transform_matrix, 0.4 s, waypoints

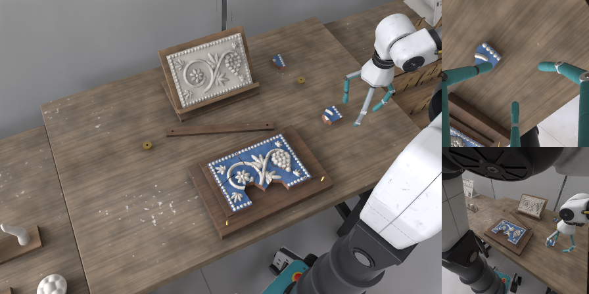R 269 -402 93, 0 0 -100, -100 6 0, 88, tips 0 -51 199, 44 25 199, -44 25 199. Base. Camera 26 398 997, 40 -37 -84, -68 -73 0
matrix: -0.059 -0.998 -0.002 0.269 -0.998 0.059 0.000 -0.402 0.000 0.002 -1.000 0.093; gripper: 0.088; thumb: 0.000 -0.051 0.199; index: 0.044 0.025 0.199; middle: -0.044 0.025 0.199
base: 0.000 0.000 0.000

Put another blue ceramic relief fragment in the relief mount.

matrix: 0.438 -0.899 -0.002 0.331 -0.899 -0.438 0.003 -0.395 -0.003 0.001 -1.000 0.070; gripper: 0.090
